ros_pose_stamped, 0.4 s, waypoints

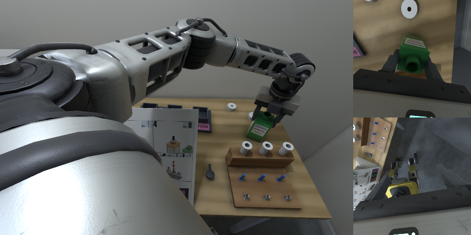R 276 -170 404, 0 0 -100, 0 -100 0, 110. L 564 158 96, 1 0 -100, 38 -93 0, 55. Base. Head 52 49. Camera 89 61 533, 41 52 -75, 78 -62 0
right_pose: {position: {x: 0.2765, y: -0.1696, z: 0.4039}, orientation: {x: 1.000, y: -0.001, z: 0.001, w: 0.001}}
right_gripper: {position: 0.1100}
left_pose: {position: {x: 0.5644, y: 0.1585, z: 0.0956}, orientation: {x: 0.981, y: 0.193, z: 0.003, w: 0.001}}
left_gripper: {position: 0.0555}
base: {forward: 0.0000, left: 0.0000, turn_left: 0.000}
head: {pan: 0.900, tilt: 0.850}

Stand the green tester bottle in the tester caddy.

left_pose: {position: {x: 0.5394, y: 0.1947, z: 0.1366}, orientation: {x: 0.975, y: 0.222, z: 0.001, w: 0.004}}
left_gripper: {position: 0.0454}
base: {forward: -0.0002, left: 0.0000, turn_left: 0.000}
head: {pan: 0.898, tilt: 0.849}
